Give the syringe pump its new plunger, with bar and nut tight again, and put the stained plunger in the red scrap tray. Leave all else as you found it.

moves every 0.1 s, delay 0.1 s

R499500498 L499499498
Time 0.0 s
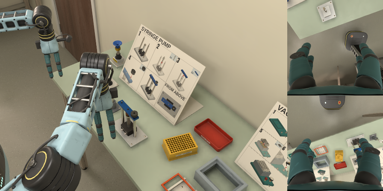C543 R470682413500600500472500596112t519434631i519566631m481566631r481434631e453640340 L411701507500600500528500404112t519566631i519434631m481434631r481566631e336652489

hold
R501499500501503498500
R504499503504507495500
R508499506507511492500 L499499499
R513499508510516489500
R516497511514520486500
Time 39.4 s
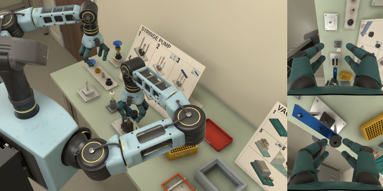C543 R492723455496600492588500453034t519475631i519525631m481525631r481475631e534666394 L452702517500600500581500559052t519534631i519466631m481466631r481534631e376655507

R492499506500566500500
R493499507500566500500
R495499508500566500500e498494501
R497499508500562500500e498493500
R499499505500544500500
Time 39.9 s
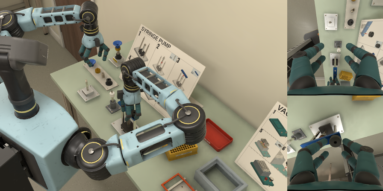C543 R489723459491600498520500402034t519475631i519525631m481525631r481475631e534665394 L452702517500600500581500559052t519534631i519466631m481466631r481534631e376655507

R499500502
hold
hold
hold
R500499499500499500500t500505500i500495500m500495500r500505500
R500499498500498499500
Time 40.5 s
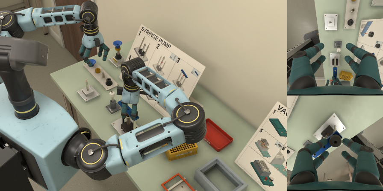C543 R489723460491600501491500400032t519476631i519524631m481524631r481476631e533664394 L452702517500600500581500559052t519534631i519466631m481466631r481534631e376656507

R500499498500495499500t500505500i500495500m500495500
R499499497500492499500t500505500i500494500m500495500r500505500
R499499497500486500500t500501500i500498500m500499500r500501500
R500499496500478500500t500507498i500488496m500490497r500510497
R501500493500463500500t500513494i500479491m500482492r500518492
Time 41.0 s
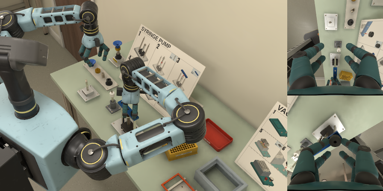C543 R489723459492600500503500400025t519480632i519521632m481518631r481481631e533664394 L452702517500600500581500559052t519534631i519466631m481466631r481534631e376656507

R502500491500449500500t500517492i500473487m500477488r500523489
R504499490500437500500t500516493i500474488m500484492r500516492e501505501
R506499491500431500500t500518494i500473488m500488495r500511495e500503502
R508499492500428500500m500489495e500502502
R509499494500427500500e500503502
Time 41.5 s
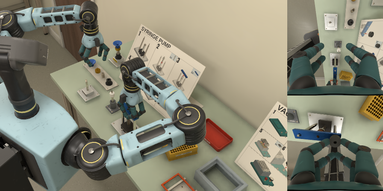C543 R491723455495600493582500443021t519481631i519519631m481505626r481494626e534666394 L452702517500600500581500559052t519534631i519466631m481466631r481534631e376655507

R510499496500427500500e500504502
R511499499500427500500t500517493i500475489m500490495r500510495e500504502
R511499501500427500500t500515494i500476490m500492496r500509496e499503503
R510499503500427500500i500477491m500493497r500508497
R509499505500427500500t500514495i500478491r500507497
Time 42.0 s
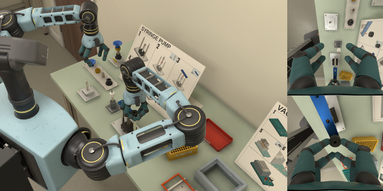C543 R495723455503600492593500536021t519481631i519519631m481505626r481494626e534667394 L452702517500600500581500559052t519534631i519466631m481466631r481534631e376655507

R507499507500427500500m500493497
R505498509500427499500i500479491m500494497r500506497
R503498509500427499500t500513495i500480492r500505497e500501501
R500497510500427500500t500513496m500495498r500505498e500499500
R498497509500431500500t500512496i500481493r500504498
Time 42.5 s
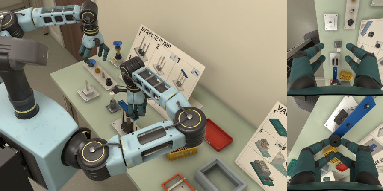C543 R498722459509600500500500600021t519481631i519519631m481506627r481494627e534669395 L452702517500600500581500559052t519534631i519466631m481466631r481534631e376655507

R498497506500451500500
Rm500496498
R499499500
hold
hold
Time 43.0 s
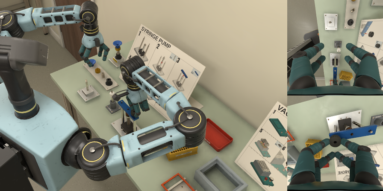C543 R498721461508600504458500591022t519481631i519519631m481506627r481493627e534669394 L452702517500600500581500559052t519534631i519466631m481466631r481534631e376655507

R499493499
R500486499500501500500
R500477495500506500500i500482493r500504498
R501473490500514500500t500511496
R503478481500527500500
R506488473500538500500
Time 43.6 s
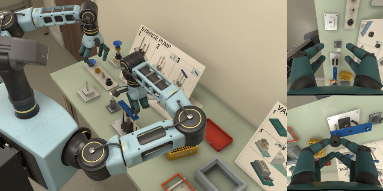C543 R498714459508600503467500595022t519481631i519519631m481506627r481493627e534666392 L452702517500600500581500559052t519534631i519466631m481466631r481534631e376655507

R508497468500547500500
R508501466500550500500t500512496i500481493e505499475
R508504467499552500500e504498475
R507506469499552500500
R506510472499552500500 L502500495
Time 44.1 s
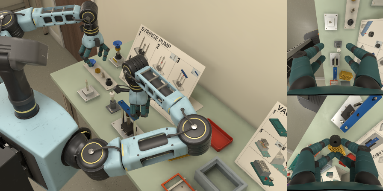C543 R502713446508600497536499593022t519481631i519519631m481506627r481493627e536665381 L452702517500600500581500559052t519534631i519466631m481466631r481534631e376655507

R505512476500552500500 L507500488
R504516480500552500500 L516501476
R504519483500552500500 L524501466
R503524487500552500500 L533502454
R502527490500551500500e501507489 L539503447
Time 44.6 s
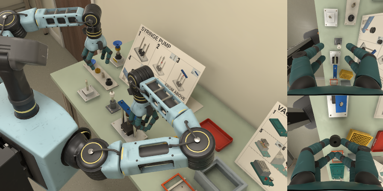C543 R504720437504600492591500541022t519481631i519519631m481506627r481493627e537669373 L458702509500600500581500559052t519534631i519466631m481466631r481534631e383654506

R501530494500551500500 L542503442
R500532496500552500500 L542504441
R500533498500552500500 L541505442
R499534499500552500500 L539508444
R499534499501551500500 L534516451
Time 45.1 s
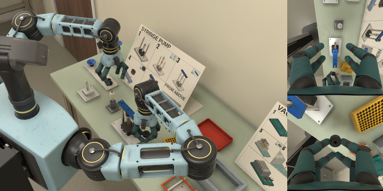C543 R504733435497600491594500465022t519481631i519519631m481506627r481493627e538674370 L476704484499600500581501559052t519534631i519466631m481466631r481534631e403653498

R499534499501551499500 L528525460
R499534499501551499500 L520533471e524510488
R498533500500550499500 L513535481
R498532500500544500500 L507530489
R498529499501536500500e500506498 L503522493
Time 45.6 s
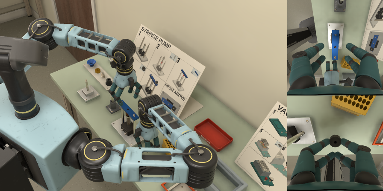C543 R504749435492600496544499410022t519481631i519519631m481506627r481493627e538679368 L486716469499600500581501559052t519534631i519466631m481466631r481534631e414657493

R499524499501523500500e499505501 L501512496
R499519499
R499515499 L499501499500500499500
R499512500 L498500500
R498507500
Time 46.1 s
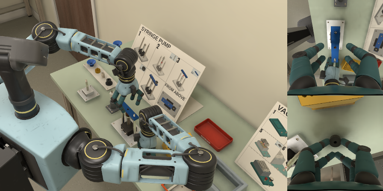C543 R504758435491600498519500402022t519481631i519519631m481506627r481493627e538681369 L487720468500600500581500559052t519534631i519466631m481466631r481534631e415658493

R498503500
hold
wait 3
L498499500
R498500500 L498499501
hold
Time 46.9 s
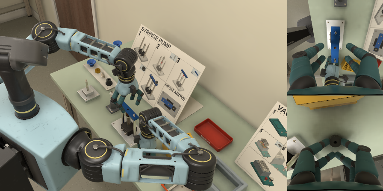C543 R504760435491600498519500402022t519481631i519519631m481506627r481493627e538682369 L487720468500600500581500559052t519534631i519466631m481466631r481534631e415658493

hold
hold
Rt500508498i500485495m500497499r500503499 L498504499t500495500i500505500m500505500r500495500
Rt500503499i500495498m500499499r500501499 L498508499
Rt500499500i500501500m500501500r500499500 L499514499500501500500t500495500i500505500m500505500r500495500
